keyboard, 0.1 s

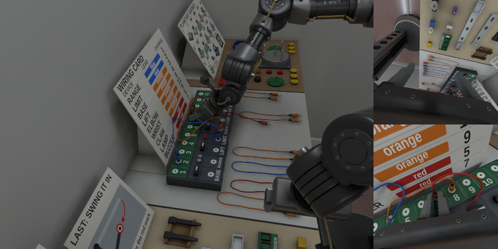R -24 682 897, -64 69 33, 46 0 89, 11. L 172 495 339, 10 91 41, -97 0 23, 100. Base. Camera 739, -5 63 78, 100 8 0

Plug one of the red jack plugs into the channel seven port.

R> z12
